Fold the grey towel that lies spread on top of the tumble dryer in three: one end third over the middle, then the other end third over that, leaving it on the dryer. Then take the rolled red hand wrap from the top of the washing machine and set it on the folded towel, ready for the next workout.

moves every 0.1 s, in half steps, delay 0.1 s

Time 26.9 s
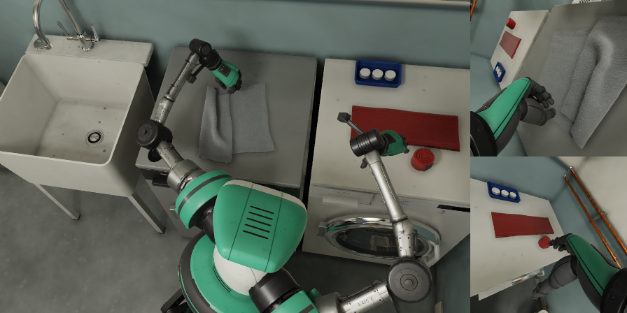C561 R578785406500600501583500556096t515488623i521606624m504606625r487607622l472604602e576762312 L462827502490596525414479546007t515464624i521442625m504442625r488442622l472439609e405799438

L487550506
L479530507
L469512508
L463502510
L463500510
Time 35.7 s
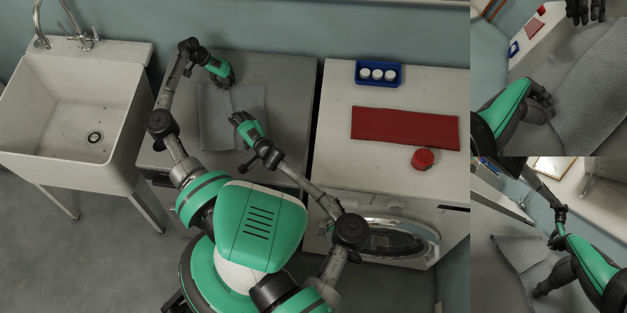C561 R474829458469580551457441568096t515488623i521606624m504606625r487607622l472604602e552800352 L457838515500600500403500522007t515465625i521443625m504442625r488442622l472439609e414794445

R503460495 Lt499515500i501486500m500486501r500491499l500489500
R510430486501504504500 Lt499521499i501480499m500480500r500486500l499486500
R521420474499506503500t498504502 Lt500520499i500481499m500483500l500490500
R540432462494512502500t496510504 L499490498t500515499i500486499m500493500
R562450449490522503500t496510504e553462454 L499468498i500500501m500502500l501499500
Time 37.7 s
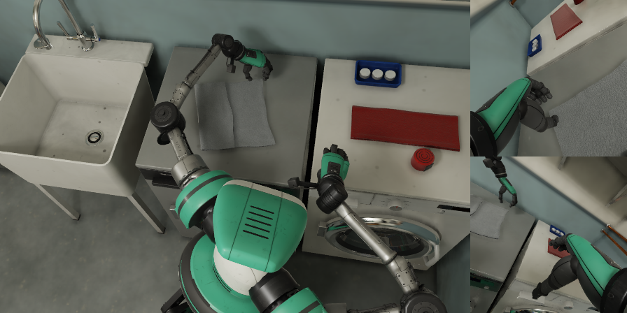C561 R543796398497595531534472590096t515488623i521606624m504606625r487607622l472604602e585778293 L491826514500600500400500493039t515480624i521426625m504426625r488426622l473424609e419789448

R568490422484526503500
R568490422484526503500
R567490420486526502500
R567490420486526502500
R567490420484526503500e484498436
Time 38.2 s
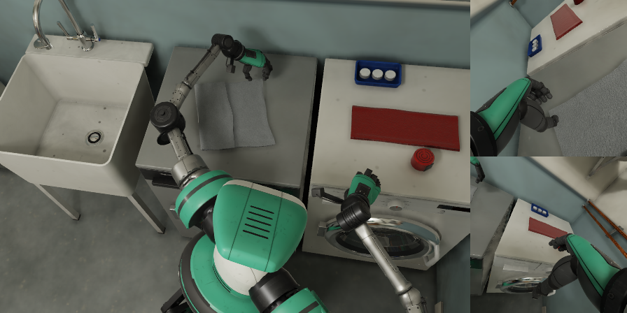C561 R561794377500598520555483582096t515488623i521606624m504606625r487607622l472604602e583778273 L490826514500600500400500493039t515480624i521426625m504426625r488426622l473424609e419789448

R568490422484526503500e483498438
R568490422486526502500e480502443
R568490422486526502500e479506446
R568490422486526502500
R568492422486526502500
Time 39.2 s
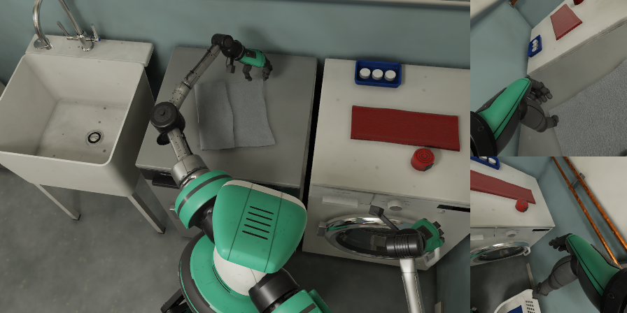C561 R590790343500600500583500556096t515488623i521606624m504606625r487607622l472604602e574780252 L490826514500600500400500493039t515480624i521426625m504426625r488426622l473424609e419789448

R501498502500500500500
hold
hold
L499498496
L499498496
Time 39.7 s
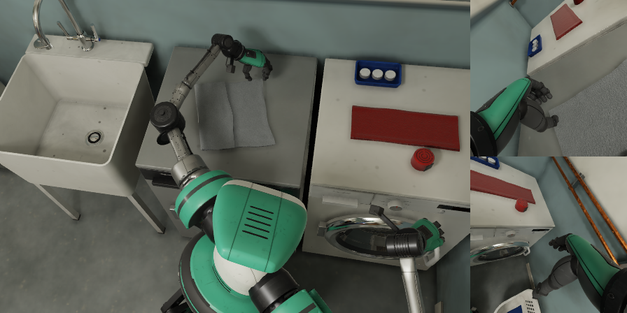C561 R590790343500600500583500556096t515488623i521606624m504606625r487607622l472604602e574779252 L490826513500600500400500493039t515480624i521426625m504426625r488426622l473424609e419789447

hold
hold
L495520512
L489540524
L487550525
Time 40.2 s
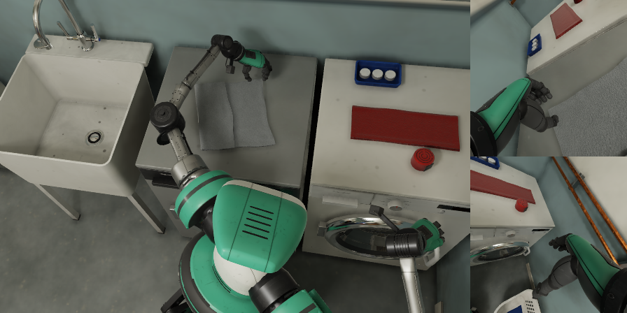C561 R590790343500600500583500556096t515488623i521606624m504606625r487607622l472604602e574779252 L489830516500600500400500493039t515480624i521426625m504426625r488426622l473424609e420789448

L490544520
L493540511
R499500498 L497532505
L498518501
L500506500
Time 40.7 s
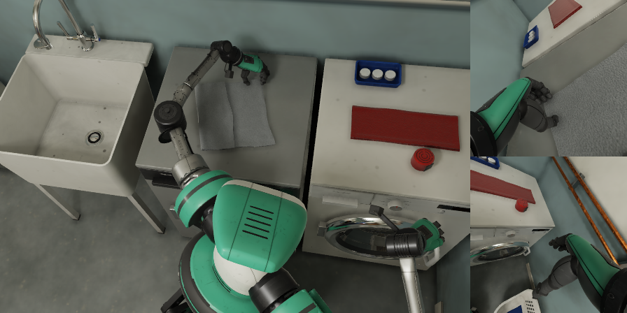C561 R590790343500600500583500556096t515488623i521606624m504606625r487607622l472604602e574780252 L488839519500600500400500493039t515480624i521427625m504426625r488426622l473424609e421790449

Lm500500501
hold
Lt500497500i500502500m500502500r500503500l500502500
L496506499t500495500i500504500m500505500r500505500l500504500
L494506500i500504500r500506500l500504500
L492506500t500495500i500504500m500505500r500506500l500505500
L492506500t501495500i500504500m500505500r500506500l500505500
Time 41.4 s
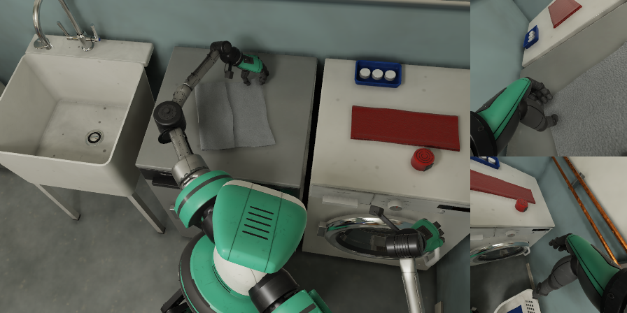C561 R590790343500600500583500556096t515488623i521606624m504606625r487607622l472604602e574780252 L487839518500600501400500493031t515477624i521430625m504431625r488432622l472428609e420790448

L492506500i500504500m500505500r500506500l500505500
L491506499t500496500i500504500m500505500r500506500l500505500
L491506499t500495500i500504500m500505500r500506500l500505500
L492506500t500496500i500504500m500505500r500506500l500506500
L492506500t501496500i500504500m500505500r500506500l500506500
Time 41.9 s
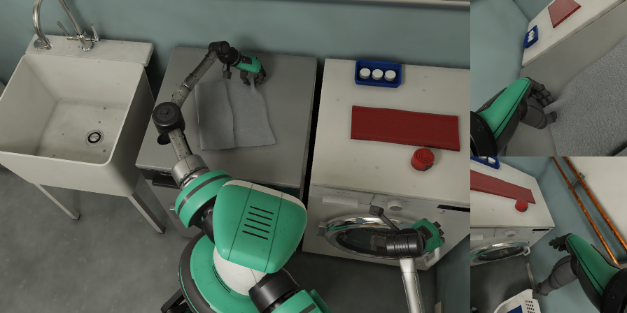C561 R590790343500600500583500556096t515488623i521606624m504606625r487607622l472604602e574780252 L485839518500600501400500493018t515470624i521437625m504439625r488441622l472436609e419790448

L492506500t500496500i500504500m500505500r500506500l500506500
L491506499t500496500i500504500m500505500r500506500l500506500
L491506499t500496500i500504500m500505500r500506500l500506500
L494506500t500496500i500504500m500505500r500505499l500506500
L492502500t500496500i500504500m500505500l501506500
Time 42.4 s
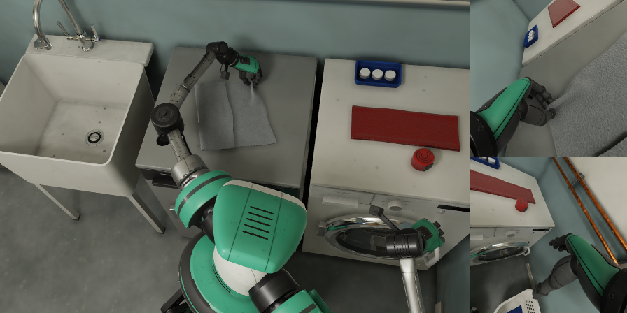C561 R590790343500600500583500556096t515488623i521606624m504606625r487607622l472604602e574780252 L484839518500600501400500493005t515464624i521443625m504446625r487451622l472446610e418791447

L473476502499500496500t500495500i500504500m500505500
L453444502500500492500t500494500i500505500m500506499r500501500
L444426503501498489500t500497500i500506500m500506499
L444424501499500490500t500497499i500507499
L439430500499500490500t500492498i500504499m500504498
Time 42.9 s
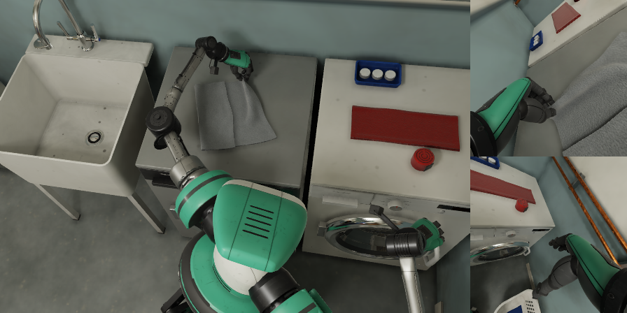C561 R590790343500600500583500556096t515488623i521606624m504606625r487607622l472604602e574780252 L475827519507600501401507492002t515465626i521447626m503449627r487453621l473451610e414793445

L434440502500500487500t502477493i499510496m501507496
L426472504500500485500t504463485i498516493m501510494
L423506503500500485500t506455477i497521489m502513492
L428536504500500487500m502513493e474518483
L436552503500502487500t505456477i497523489
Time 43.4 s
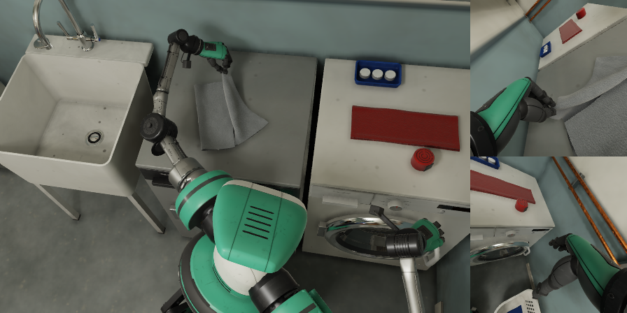C561 R590790343500600500583500556096t515488623i521606624m504606625r487607622l472604602e574780252 L457820519519598501402519492000t515462626i522447626m502451626r487453621l473451610e408797441

L440558504499500490500
L446552502499500490500m503513493
L465534501500500494500
L487512500
hold
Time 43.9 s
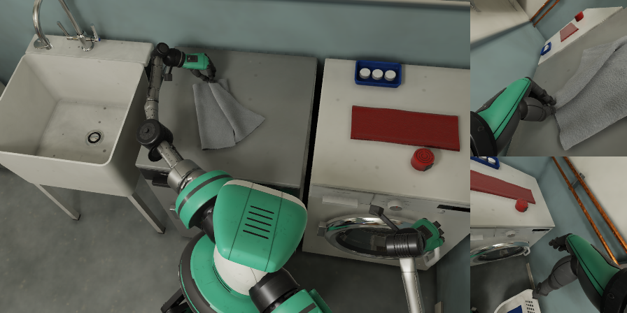C561 R590790343500600500583500556096t515488623i521606624m504606625r487607622l472604602e574780252 L444832520528596501404528493000t516461626i522446627m503450626r487453621l473451610e406800439

hold
hold
hold
L501500502
hold
hold
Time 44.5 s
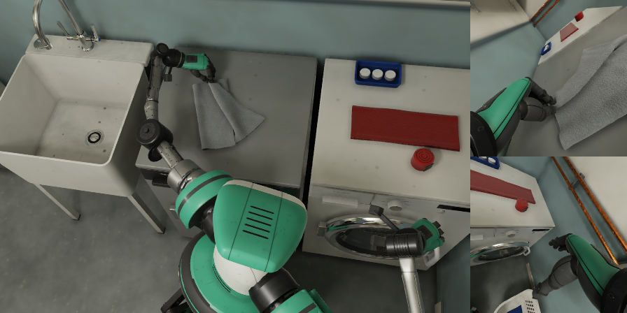C561 R590790343500600500583500556096t515488623i521606624m504606625r487607622l472604602e574780252 L444832520527596501404527493000t516461626i522446627m503450626r487453621l473451610e406800439

hold
Lt504463481i497521490m502510494r500497501l499498500
Lt501484492i498504498m501497498r500492500l498489501
Lt499509498i499488499m500486499r498474502l498476501
Lt499520500i499482499m499483500r500476500l500480500
Lt499523500i500481498m500485499
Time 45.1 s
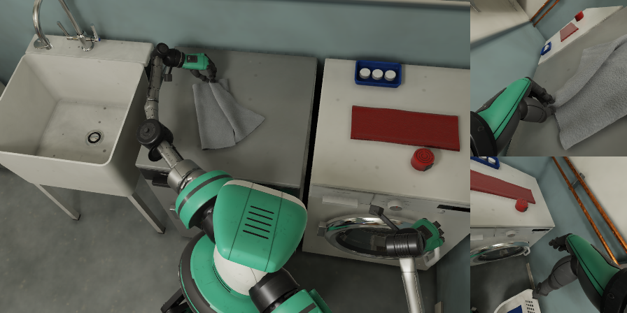C561 R590790343500600500583500556096t515488623i521606624m504606625r487607622l472604602e574780252 L444832520527596501404527493008t516463624i521440626m504441625r486436623l471434611e406800439

Lt499514500i500489499m500488499l502493499
Lt500504500i500497500m500493500
Lm500497500
Lt500499500i500501500
Li500501500
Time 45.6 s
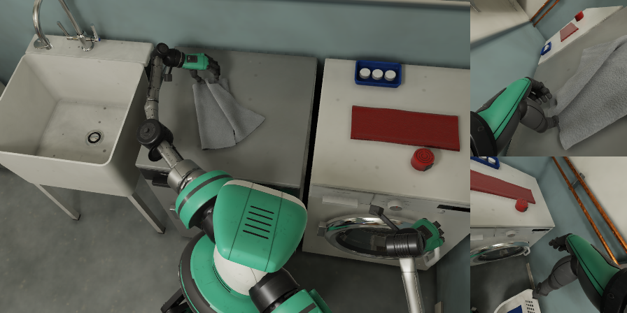C561 R590790343500600500583500556096t515488623i521606624m504606625r487607622l472604602e574780252 L444832520527596501404527493039t515480624i521426625m504426625r487426622l473424610e406800439

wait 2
L500484500
L499458498
L511442488499498498500
L532446467498496494500
L542460453494490489500
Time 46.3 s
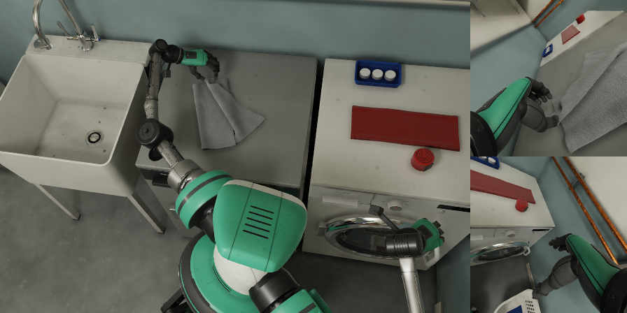C561 R590790343500600500583500556096t515488623i521606624m504606625r487607622l472604602e574780252 L446823519528596501404528492039t515480624i521426625m504426625r487426622l473424610e404801438

L541476451490482482500e459538456
L543490451488478476500
L550496445488478474500
L557500440485478486500
L562500438480480504500
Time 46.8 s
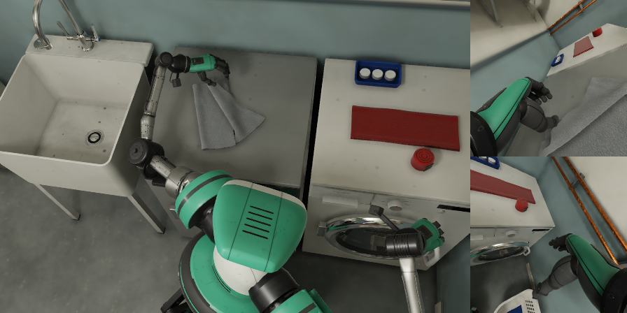C561 R590790343500600500583500556096t515488623i521606624m504606625r487607622l472604602e574780252 L460819505544590499414542473039t515480624i521426625m504426625r487426622l473424610e395813425

L568500437478482515500e481488481
L572502435476482518500e487476493
L570504436477482520500e495474504
L565506442477484520500
L560518445478486517500e509490516
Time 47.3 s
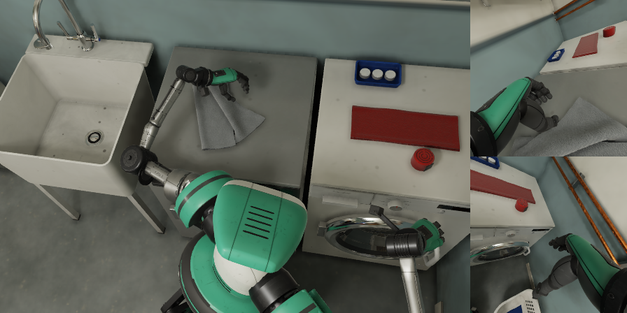C561 R590790343500600500583500556096t515488623i521606624m504606625r487607622l472604602e574780252 L478820487531594487415521451039t515480624i521426625m504426625r487426622l473424610e392808423

L560534443485490513500e507498510
L544534455492494507500e503500503
L522518476
hold
hold
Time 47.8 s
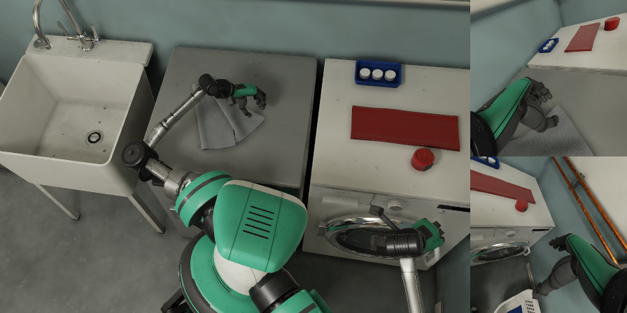C561 R590790343500600500583500556096t515488623i521606624m504606625r487607622l472604602e574780252 L489826476524595480418509444039t515480624i521426625m504426625r487426622l473424610e393808424

hold
L501522496
L501544491
L501550489
L501544491
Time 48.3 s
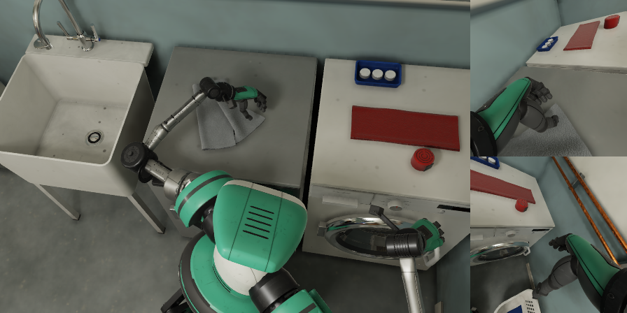C561 R590790343500600500583500556096t515488623i521606624m504606625r487607622l472604602e574780252 L489832475524595479417509444039t515480624i521426625m504426625r487426622l473424610e392809422

L501538496
L501532497
L500518500
L499510498
hold
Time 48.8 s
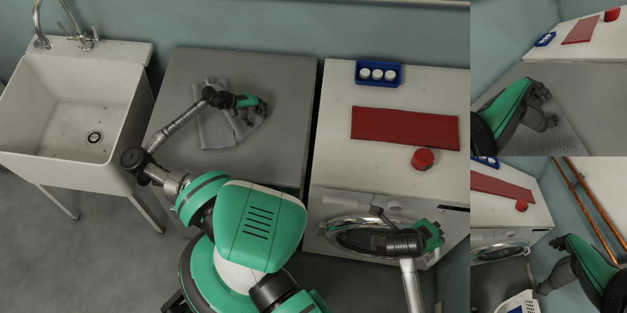C561 R590790343500600500583500556096t515488623i521606624m504606625r487607622l472604602e574780252 L489838474525595480417509444038t516479624i521426625m504426625r487426622l473424610e391810421

Lt499501501
L500510500t499499501i500503500m500502501r500503500l500501500
L497510499t499497501i500505500m500504501r500506500l500503500
L497510497t499496500i500505500m500505500
L496510495t499496500i500505500m500506500r500506500l500503500
L494510495t499496500i500505500m500506500r500506500l500503500
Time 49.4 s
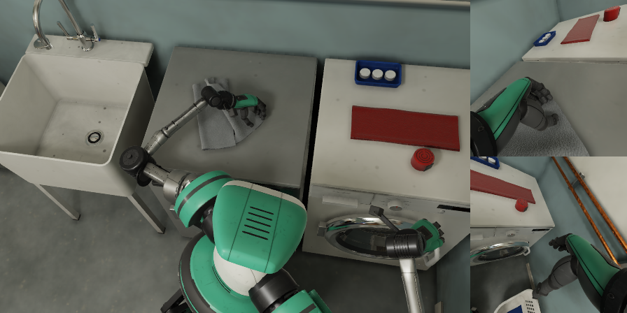C561 R590790343500600500583500556096t515488623i521606624m504606625r487607622l472604602e574780252 L488838474524595479417509444030t516476624i521432625m504431625r487432622l473427610e391811420

L494508495t499497500i500505500m500505500r500506500l500504500
L494508495498498501500t499497500i500505500m500506500r500506500l500504500
L492510496t499497500i500506500m500505500r500506500l500505500
L492510496t500497500i500506500m500505500r500506500l500505500
L492510494t500496500i500506500m500505500r500507499l500506500
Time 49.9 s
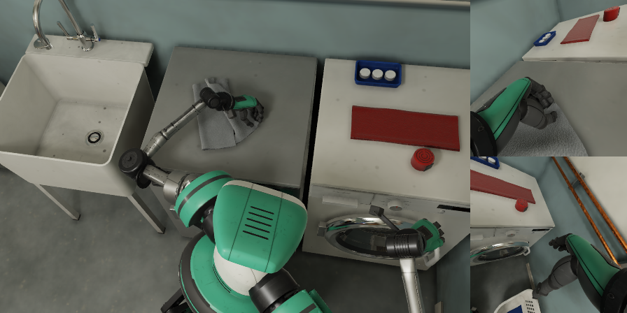C561 R590790343500600500583500556096t515488623i521606624m504606625r487607622l472604602e574780252 L487838473525595480418510444016t515471624i521440626m504439625r488437622l473433610e390811418

L490510495t500496500i500506500m500505500r500507499l500506500
L490510495t500496500i500506500m500505500r500507499l500506500
L492510496t499496500i500507499m500505500r500506500l500506500
L494510495t499496500i500508498m500505500r500505500l500506499
L492504496498502501500t499495500m500505500r500505500l500506499
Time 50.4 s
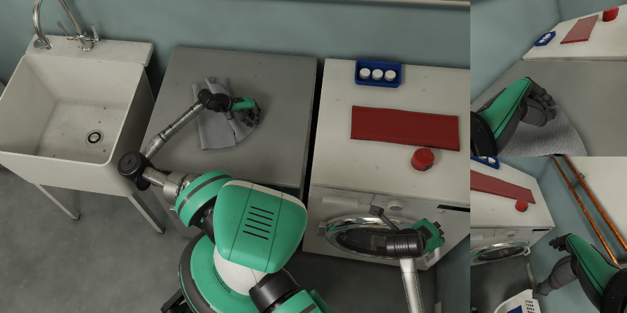C561 R590790343500600500583500556096t515488623i521606624m504606625r487607622l472604602e574780252 L486838472525595480418510444004t516466625i521447626m504446625r487445622l472442610e389812417

L477480488501506502500t500494500m500505500r500506500l500506500
L462448480503512501500t500498499i499502499m500505499r500506500l500505500
L456428474504514501500t501483494i499510496m500505497l500504500
L456424472504516501500t503469487i498517493m500508495
L453430471504518501500t505459479i497523489m501511493
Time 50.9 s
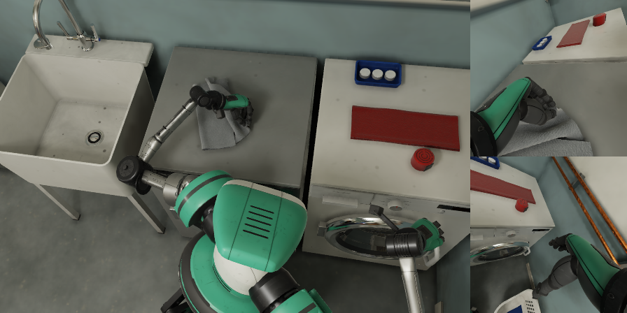C561 R590790343500600500583500556096t515488623i521606624m504606625r487607622l472604602e574780252 L478827468523596481413511451001t515465625i522449626m504450626r487453622l472450609e388815413

L446442469504520501500m501511494
L441474466506522500500e490514469
L439506465508522500500t505461479
L441534466507520502500
L447548471505520503500
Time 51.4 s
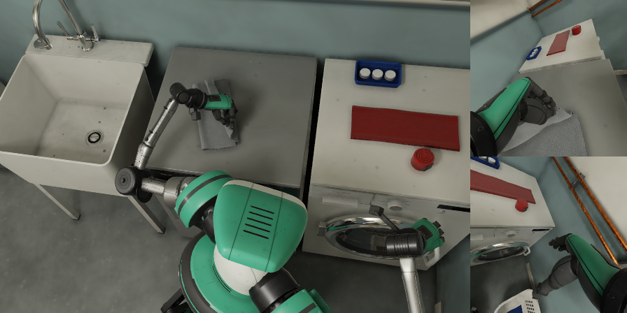C561 R590790343500600500583500556096t515488623i521606624m504606625r487607622l472604602e574780252 L463820459520597484406514468000t515463625i522449626m502452625r487453622l472451609e386820403

L452556473504518501500
L457554476504516501500
L472534484503510501500
hold
hold
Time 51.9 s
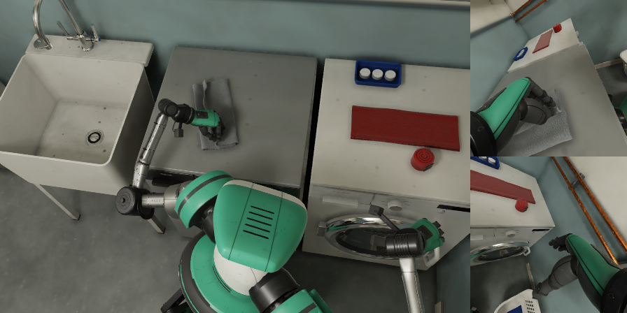C561 R590790343500600500583500556096t515488623i521606624m504606625r487607622l472604602e574780252 L453832453518597486403515481000t515463625i522449626m502452625r487453622l472451609e386826393

hold
L500500500
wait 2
Lt504465483i497520491m502507496r500498500l500498500
Lt502483493i499501499m502496499r499489501l498491501
Lt500506499i499486500m501483501r499477502l499481501
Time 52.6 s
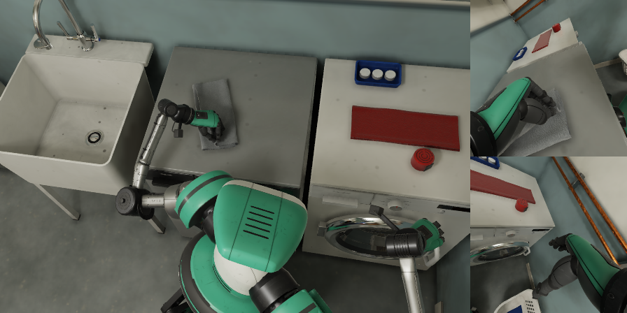C561 R590790343500600500583500556096t515488623i521606624m504606625r487607622l472604602e574780252 L453832453517597485403514481000t516463625i522449626m503450625r487450622l472448609e386826393

Lt499515500i499481500m501479501r499476501l500480500
Lt499518501i499481499m501482500r501486499
Lt500511501i500489499m501491500r501496498l501493499
Lt500503500i500497499m500498500l501497500
Ll501498500
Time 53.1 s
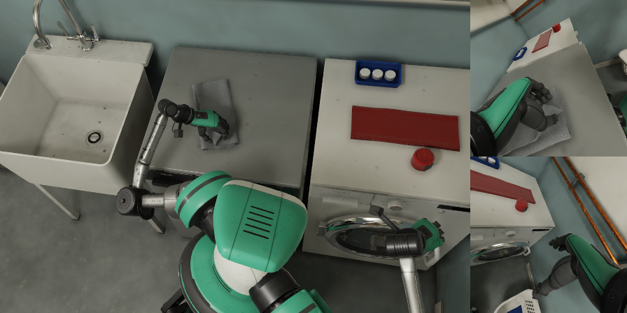C561 R590790343500600500583500556096t515488623i521606624m504606625r487607622l472604602e574780252 L453832453517597485403514481034t515478624i521429625m504429625r487428622l472427609e386826393

Lt500499500
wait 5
L497490499
L496470499e496490508
L496456499e494482514
L496454499
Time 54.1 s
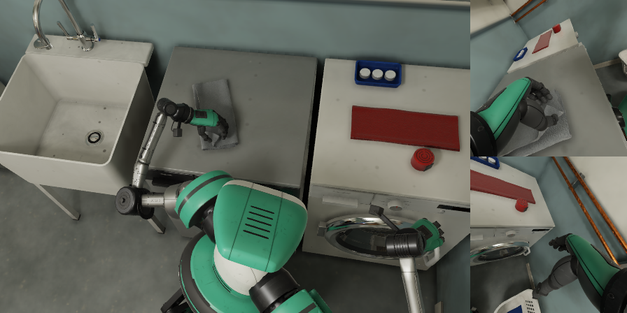C561 R590790343500600500583500556096t515488623i521606624m504606625r487607622l472604602e574780252 L453828453517597486403514481034t515477625i521429625m504429625r487428622l472426609e386824395

L496466499
L498482501
hold
hold
hold
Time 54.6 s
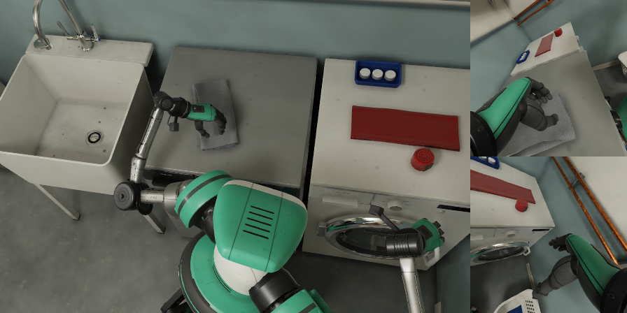C561 R590790343500600500583500556096t515488623i521606624m504606625r487607622l472604602e574780252 L452822453517597485403514481034t515477625i521429625m504429625r487428622l472426609e385822397

hold
L511502536501500502500t500494500i500504501m500506500r500506500l500505500
L525506574501500504500t500488500i500510501m500512500r500511500l500511500
L533510590t500488500i500512500m500512500r500512500l500512500
L530514589501500504500t500495499i500504499m500502499r500506500l500507500
L527520578501500504500t501484495i500509497m501505498r500503500l500503500
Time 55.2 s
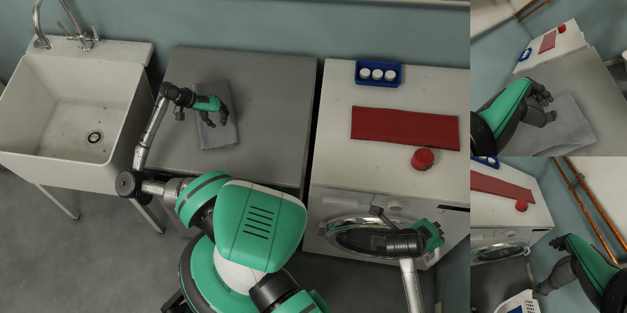C561 R590790343500600500583500556096t515488623i521606624m504606625r487607622l472604602e574780252 L457824468515598485402512482012t515466625i521439626m504441626r487440622l472438609e388817412

L520530563501500504500t500499500i500502500m500501500e513476540
L506540538t501489496i500507498m500505499
L492544515t502482492i500511496m500506498
L469530501t500502500i500499500m501500500
L451512499t500504502i500499501m500498501
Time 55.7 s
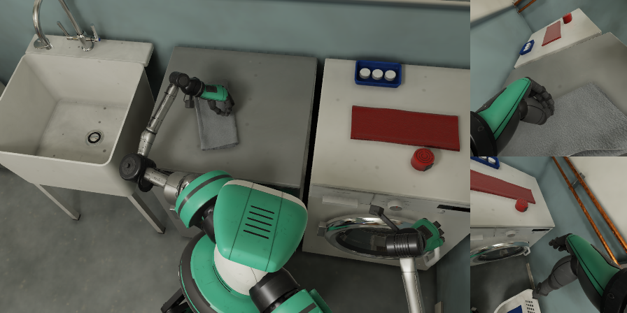C561 R590790343500600500583500556096t515488623i521606624m504606625r487607622l472604602e574780252 L458833479512598485402510482000t515453620i521445624m504446623r487441622l472439610e390815415

L444502497t500510504i500497502m500496502
L444500497
L445498498e490498482
L445490498
L453464498
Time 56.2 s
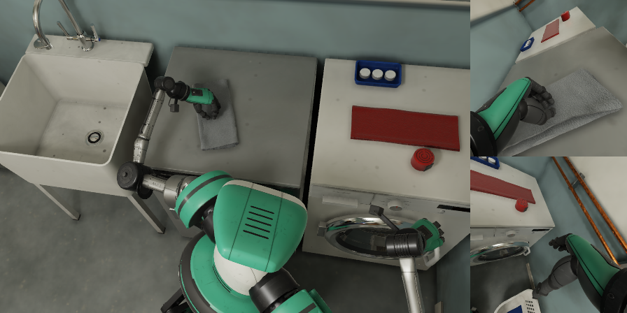C561 R590790343500600500583500556096t515488623i521606624m504606625r487607622l472604602e574780252 L444834479513598486402510481007t515464624i521442626m504442625r487441622l472439610e387816410

L461436497
L470418499
L477416499
L487446498e501476516
L496482499e499490503
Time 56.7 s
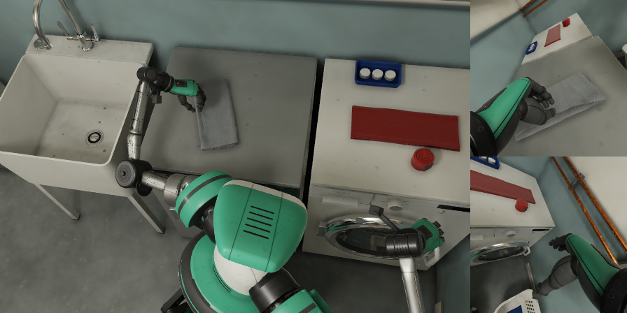C561 R590790343500600500583500556096t515488623i521606624m504606625r487607622l472604602e574780252 L435816478513598486402510481007t515464624i521442626m504442625r487441622l472439610e388812414

hold
hold
hold
L503500501
L509502501499502498500
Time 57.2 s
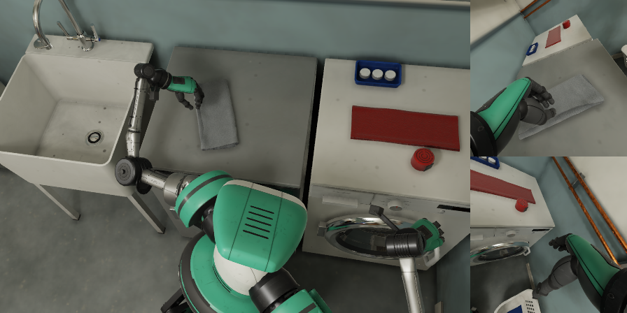C561 R590790343500600500583500556096t515488623i521606624m504606625r487607622l472604602e574780252 L435815478513598486402510482007t515464624i521442626m504442625r487441622l472439610e388812414

L517504501
L526506502499504496500e509512510
L535508504498506494500e514514517
L545510505496508493500e516516518
L554510504496508493500e520516523
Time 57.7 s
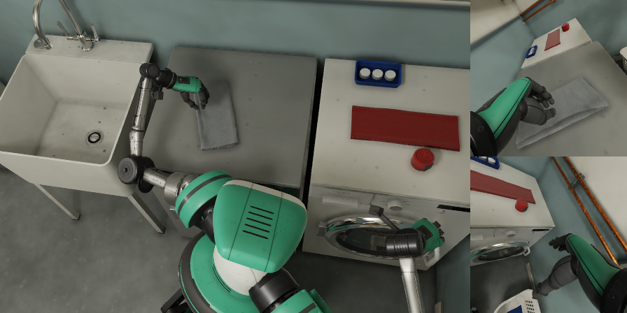C561 R590790343500600500583500556096t515488623i521606624m504606625r487607622l472604602e574780252 L441817479515597484402513485007t515464624i521442626m504442625r487441622l472439610e391814418

L561506502498510492500e523516526
L569504499498512492500e526514530
L579502498500512492500e531516532
L585498496500512492500e534516533
L588494493500514492500e536512535
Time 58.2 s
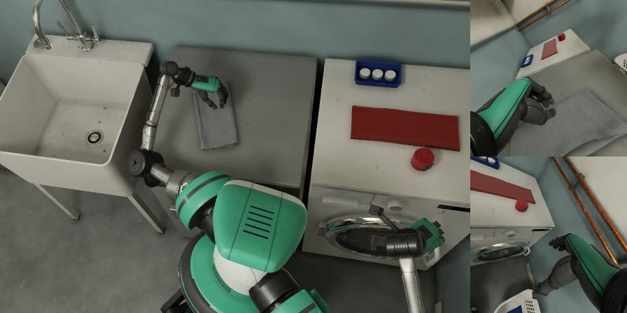C561 R590790343500600500583500556096t515488623i521606624m504606625r487607622l472604602e574780252 L460818479520596480402519495007t515464625i521442626m504442625r487441622l472439610e398818426

L593488488500516492500e539506538
L595482483502516493500e539500538
L594480479503514495500e541498537
L591474476505514496500e541492537
L588468472508514498500e541484537
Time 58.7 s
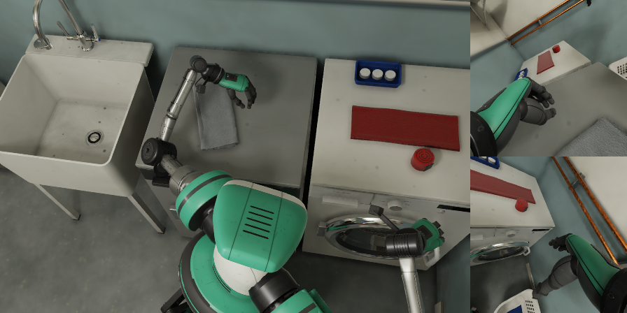C561 R590790343500600500583500556096t515488623i521606624m504606625r487607622l472604602e574780252 L485815475521595477403524509007t515464625i521442626m504442625r487441622l472439610e409817437

L583468470508512498500e538480534
L578466467508510500500e535474531
L569466466509510501500e532470528
L561466468511508501500e529468525
L552468471511504501500e521462521
